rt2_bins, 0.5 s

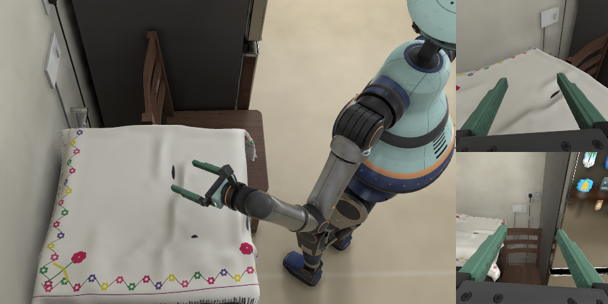R 281 -230 1391, 74 66 -14, 66 -75 -5, 80. L 308 589 1146, 91 14 -39, 15 -99 0, 80. Camera -126 1014 2263, 31 -42 -85, -73 -68 7

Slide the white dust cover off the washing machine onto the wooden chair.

0 128 128 128 128 128 128 0 125 185 77 125 154 184 0
